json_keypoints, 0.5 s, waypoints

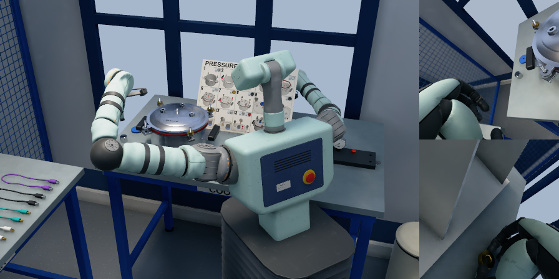R 640 -410 849, 0 0 -100, 70 71 0, 10, tips 14 22 91, 15 54 92, 6 36 62. L 464 377 1116, 0 0 -100, -100 0 0, 18, tips 14 -18 91, 14 -60 92, 5 -37 63. Base. Camera -990 787 1924, 76 -40 -52, -47 -88 -1
{"right": {"points": [640.3, -410.5, 968.7, 629.3, -421.1, 848.7, 650.7, -399.5, 848.7], "thumb": [14.2, 22.1, 90.9], "index": [14.9, 53.8, 92.0], "middle": [5.7, 36.4, 61.9]}, "left": {"points": [463.8, 376.5, 1236.3, 445.4, 376.6, 1116.3, 482.9, 376.6, 1116.4], "thumb": [13.9, -18.3, 90.6], "index": [13.8, -60.0, 92.0], "middle": [4.8, -36.7, 62.7]}, "base": [0.0, 0.0, 0.000]}

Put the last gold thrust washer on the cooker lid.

{"right": {"points": [640.0, -409.8, 981.4, 632.6, -416.8, 861.4, 646.6, -402.6, 861.4], "thumb": [15.1, 27.1, 88.9], "index": [15.7, 47.6, 89.1], "middle": [5.7, 36.4, 58.1]}, "left": {"points": [463.8, 376.3, 1236.3, 445.5, 376.4, 1116.3, 483.0, 376.4, 1116.4], "thumb": [13.1, -18.0, 90.6], "index": [13.6, -59.9, 92.0], "middle": [4.8, -36.5, 62.3]}}
